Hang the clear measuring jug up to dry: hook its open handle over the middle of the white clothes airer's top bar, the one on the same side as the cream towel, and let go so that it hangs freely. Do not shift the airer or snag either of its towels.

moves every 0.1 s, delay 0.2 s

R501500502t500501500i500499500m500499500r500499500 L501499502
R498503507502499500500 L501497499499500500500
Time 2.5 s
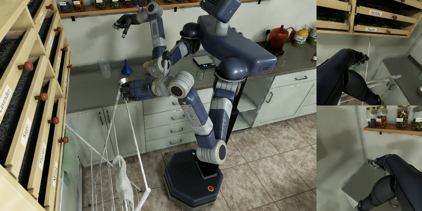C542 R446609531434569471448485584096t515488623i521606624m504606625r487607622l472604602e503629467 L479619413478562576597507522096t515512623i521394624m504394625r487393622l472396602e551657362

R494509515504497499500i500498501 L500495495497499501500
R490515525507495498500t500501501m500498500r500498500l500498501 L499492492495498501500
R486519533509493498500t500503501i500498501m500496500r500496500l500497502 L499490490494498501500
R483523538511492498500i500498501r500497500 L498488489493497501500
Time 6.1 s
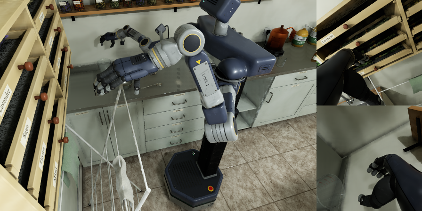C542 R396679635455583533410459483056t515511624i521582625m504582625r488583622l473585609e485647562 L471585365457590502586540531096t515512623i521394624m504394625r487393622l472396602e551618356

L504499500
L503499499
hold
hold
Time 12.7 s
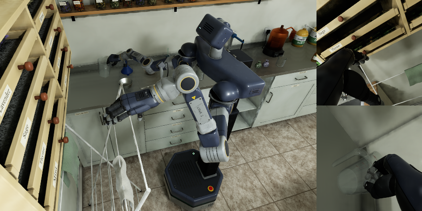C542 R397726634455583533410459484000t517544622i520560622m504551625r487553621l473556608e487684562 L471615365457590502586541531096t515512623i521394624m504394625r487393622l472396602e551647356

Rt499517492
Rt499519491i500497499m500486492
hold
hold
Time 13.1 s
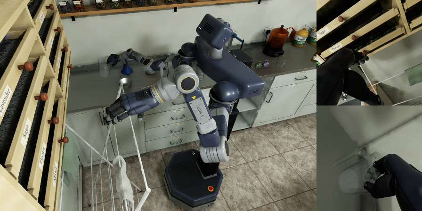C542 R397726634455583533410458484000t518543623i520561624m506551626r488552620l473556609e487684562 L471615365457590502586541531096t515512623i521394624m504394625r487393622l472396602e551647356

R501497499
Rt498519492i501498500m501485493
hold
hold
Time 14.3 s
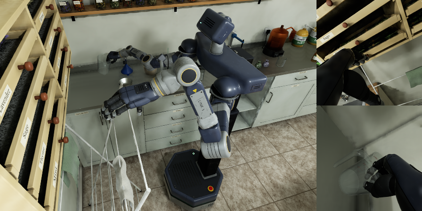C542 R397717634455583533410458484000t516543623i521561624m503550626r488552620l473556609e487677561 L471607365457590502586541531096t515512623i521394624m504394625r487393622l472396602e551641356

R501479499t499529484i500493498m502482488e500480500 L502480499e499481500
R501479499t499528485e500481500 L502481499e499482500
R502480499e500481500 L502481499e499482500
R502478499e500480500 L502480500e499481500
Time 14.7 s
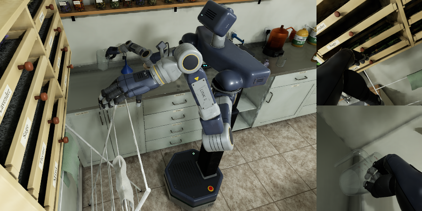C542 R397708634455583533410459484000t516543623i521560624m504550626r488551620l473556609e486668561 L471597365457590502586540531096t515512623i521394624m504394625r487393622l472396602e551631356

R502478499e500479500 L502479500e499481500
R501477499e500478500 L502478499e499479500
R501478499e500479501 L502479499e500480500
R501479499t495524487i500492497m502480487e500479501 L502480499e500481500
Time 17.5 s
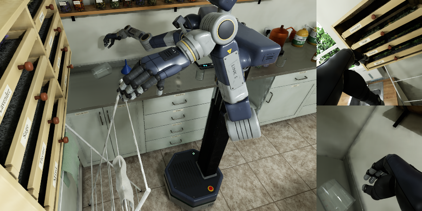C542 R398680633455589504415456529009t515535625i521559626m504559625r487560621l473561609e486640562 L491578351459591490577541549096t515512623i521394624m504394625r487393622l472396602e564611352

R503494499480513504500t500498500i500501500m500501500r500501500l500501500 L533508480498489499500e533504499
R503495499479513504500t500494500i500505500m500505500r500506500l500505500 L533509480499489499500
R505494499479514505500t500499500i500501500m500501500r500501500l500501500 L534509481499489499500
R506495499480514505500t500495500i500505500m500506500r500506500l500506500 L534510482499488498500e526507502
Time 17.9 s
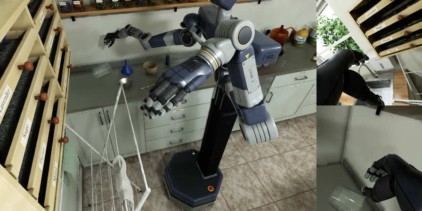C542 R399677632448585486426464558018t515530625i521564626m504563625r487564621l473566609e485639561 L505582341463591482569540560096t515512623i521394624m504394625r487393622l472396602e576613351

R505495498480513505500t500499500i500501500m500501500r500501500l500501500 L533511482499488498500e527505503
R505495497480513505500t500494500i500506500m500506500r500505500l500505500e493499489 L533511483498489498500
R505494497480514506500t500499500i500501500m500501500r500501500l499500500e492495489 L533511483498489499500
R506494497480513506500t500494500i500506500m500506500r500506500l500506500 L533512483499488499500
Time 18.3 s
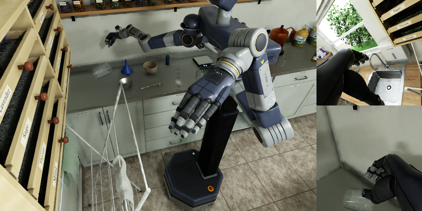C542 R401675631438574473443481580026t515527625i521567626m504568625r487568622l473570609e483639557 L519587333469591474558540571096t515512623i521394624m504394625r487393622l472396602e588616352

R508496497480513505500t500499500i500501500m500501500r500501500l500501500 L534514484499488499500
R508495496481513505500t500494500i500506500m500505500r500506500l500506500 L534514485499488498500
R509495496481514506500t500499500i500501500m500501500r500501500l499500500 L533514486499488498500
R509494496481513506500t500494500i500505500m500505500r500505500l500506500 L531514487499488499500
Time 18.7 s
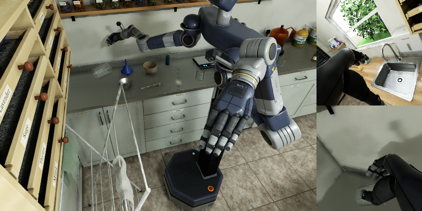C542 R402672630426559467462503592035t515522625i521572626m504572625r487572622l473574609e480637552 L533592325475591467546541579096t515512623i521394624m504394625r487393622l472396602e598622355

R509494495481512506500t500499500i500500499m500501500r501500500l500501500 L529513488499489499500
R509494496483512505500t500494500i500505500m500505500r500505500l500506500 L526512490499490499500e517509509
R510494496484511505500t501500500i500501500m501500500r500501500l500501500 L524511492499491499500e516508509
R509495496486509504500t500495500i500505500m500505500r500505500l500504500 L521510494499493499500e510509507
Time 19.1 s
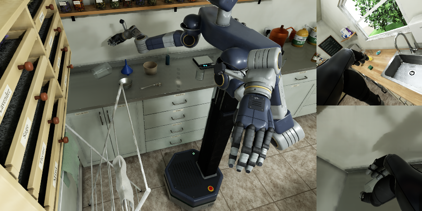C542 R405669628415542469479527594042t515518625i521575625m504576625r488576622l472578609e478636545 L546598319483591462532541585096t515512623i521394624m504394625r487393622l472396602e605627358

R508495497489508504500t500499500i499500500m501500500r499500500l501500500 L519509494499494499500
R507495497491507503500t500496500i500504500m500504500r500504500l500503500 L515508495499494499500
R506496497492505502500 L513506496499495499500e500508502
R504498498495503502500 L509504498e498507501
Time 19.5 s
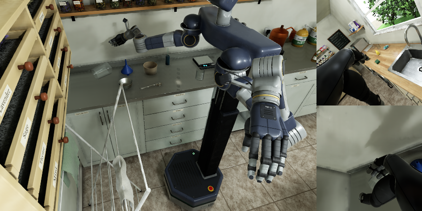C542 R409667626408530475490543590049t515515625i521579625m504579625r487579622l473581609e476633540 L555603316488591459523542588096t515512623i521394624m504394625r487393622l472396602e610632362

R503499500498501501500l500501500 L504501500500499500500e499503500
Le498500499
hold
R501499501500500500500
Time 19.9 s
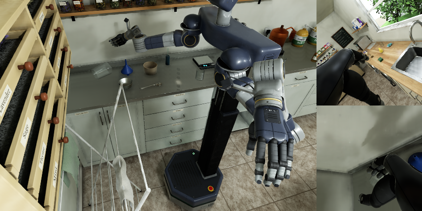C542 R410666625407527476492549587054t515513625i521581625m504581625r488582622l473584609e475631538 L557604315490590458520543588096t515512623i521394624m504394625r487393622l472396602e611634362

hold
L501500500
hold
L501500501
L501500501
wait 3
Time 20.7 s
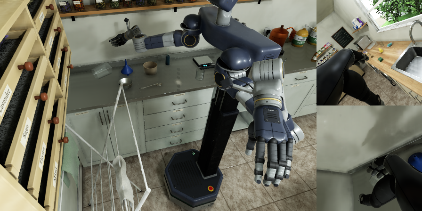C542 R410666626407527476492549587054t515513625i521581625m504581625r488582622l473584609e475631539 L557604315490590458520543588096t515512623i521394624m504394625r487393622l472396602e610634362

R501502500 L501503500
R501507500e499504500 L501508501e500507500
R501513500e499510500 L501512501e500512499
R501517501e500517500 L501516501e499516499
R501520501e500521500 L501520500e499520500
R501525500e501524500 L502525500e500525501
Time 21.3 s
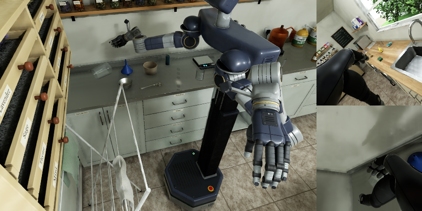C542 R410669626407527476492549587054t515513625i521581625m504581625r488582622l473584609e475633539 L557608315490590458520543588096t515512623i521394624m504394625r487393622l472396602e610638362

R501525500e501524500 L502525501e500525501
R501522500e500521500 L501522501e499522500
R502520501e500520500 L501520500e499520499
R502519501e500521499 L502520500e499520499
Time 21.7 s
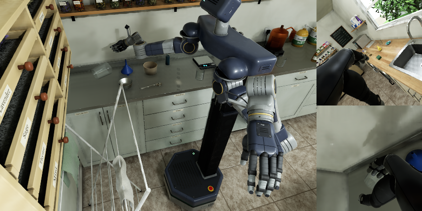C542 R410680626407527476492549587054t515513625i521581625m504581625r488582622l473584609e475643539 L557618315490590458520543588096t515512623i521394624m504394625r487393622l472396602e610648363

R501520501e500522499 L502521501e499521499
R501522500e500523499 L501523501e499522500
R501521500e500522499 L501521500e499521500
R501521500e500521500 L501520500e500520500
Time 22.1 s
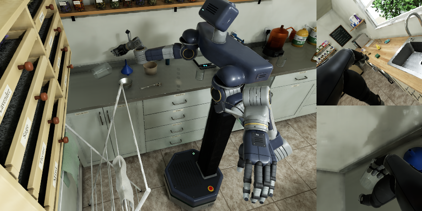C542 R410689626407527476492549587054t515513625i521581625m504581625r488582622l473584609e475652539 L557627315490590458520543588096t515512623i521394624m504394625r487393622l472396602e610657363

R501520500e500520500 L501519501e500519499
R501520501e500521500 L502520501e499520499
R501520501e500521500 L502521500e499521499
R501522500e500522499 L501523500e499523500
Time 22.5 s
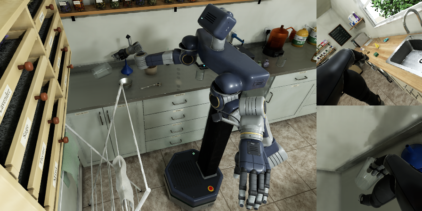C542 R410699626407527476492549587054t515513625i521581625m504581625r488582622l473584609e475662539 L557637315490590458520543588096t515512623i521394624m504394625r487393622l472396602e610666363

R501521500e500522499 L501522500e499522500
R501520500e500521499 L501520501e499520499
R501521500e500522500 L501521501e500521500
R501521500e500521500 L501521501e500520500
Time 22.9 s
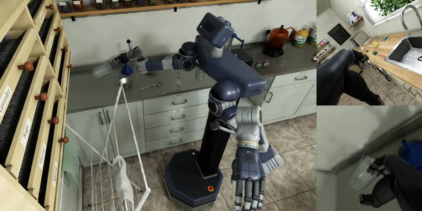C542 R410708626407527476492549587054t515513625i521581625m504581625r488582622l473584609e475671539 L557646315490590458520543588096t515512623i521394624m504394625r487393622l472396602e610676363

R501520501e500521500 L502520500e500520500
R501520501e500521500 L502520500e499520499
R501519500e500521499 L501519500e499519499
R501515500e499518499 L501515501e499515498
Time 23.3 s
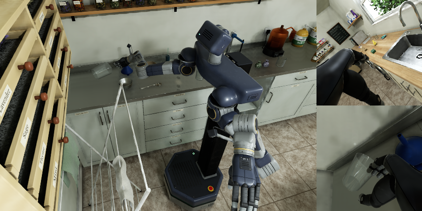C542 R410717626407527476492549587054t515513625i521581625m504581625r488582622l473584609e475680539 L557656315490590458520543588096t515512623i521394624m504394625r487393622l472396602e610685363

R501510500e499512499 L501510501e499510498
Re500507498 L501505500
hold
R502501501
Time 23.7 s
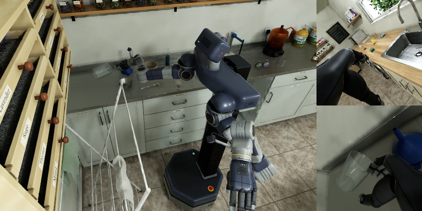C542 R410724626407527476492549587054t515513625i521581625m504581625r488582622l473584609e475688539 L557662315490590458520543588096t515512623i521394624m504394625r487393622l472396602e610692362

hold
hold
R499500501 L501500501
R495501508
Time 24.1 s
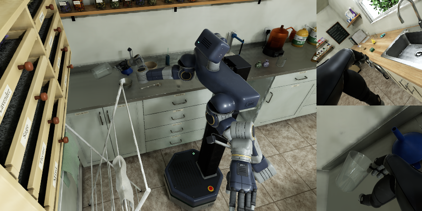C542 R410724626407527476492549587054t515513625i521581625m504581625r488582622l473584609e475689539 L557663315490590458520543588096t515512623i521394624m504394625r487393622l472396602e610693362

R491503516
R487504522
R484504523499501499500
R481504521
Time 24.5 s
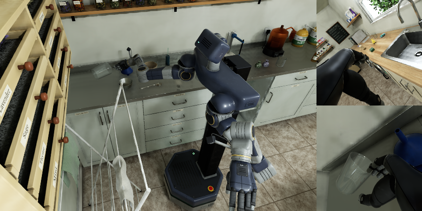C542 R407725629407527476492549587054t515513625i521581625m504581625r488582622l473584609e476689543 L557663315490590459520543588096t515512623i521394624m504394625r487393622l472396602e610693362

R479503517499500499500
R478503509
R478502502
R481502495
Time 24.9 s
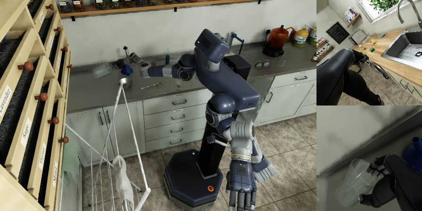C542 R399727638407528476493550586054t515513625i521581625m504581625r488582622l473584609e480689556 L557663315490590458520543588096t515512623i521394624m504394625r487393622l472396602e610693362

R485501492
R489501492
R493500493
R497499496
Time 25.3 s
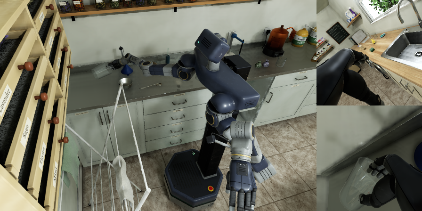C542 R390728637407528476493550586054t515513625i521581625m504581625r488582622l473584609e483690561 L557663315490590458520543588096t515512623i521394624m504394625r487393622l472396602e610693362

hold
hold
hold
hold
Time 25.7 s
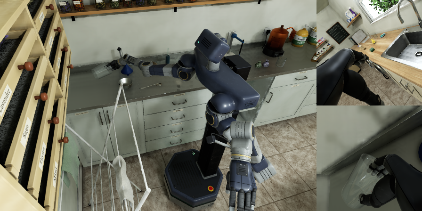C542 R388728635407528476493550586054t515513625i521581625m504581625r488582622l473584609e483690561 L557663315490590458520543588096t515512623i521394624m504394625r487393622l472396602e610693362

R501500500
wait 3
Rt500505500i500495500m500495500r500495500l500496500
hold
Rt500505500i500495500m500495500r500495500l500496500
Rt500504500i500495500m500495500r500495500l500496500
Rt500504500i500495500m500495500r500495500l500496500
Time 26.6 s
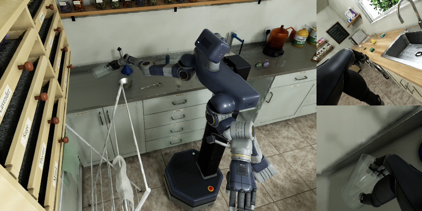C542 R388729635407528476493550586047t515516625i521578625m504578625r488579622l473581609e483690561 L557663315490590458520543588096t515512623i521394624m504394625r487393622l472396602e610693362

Rt500504500i500495500m500495500r500495500l500496500
Rt500504500i500495500m500495500r500495500l500496500
Rt500505500i500495500m500495500r500495500l500496500
Rt500505500i500495500m500495500r500495500l500496500
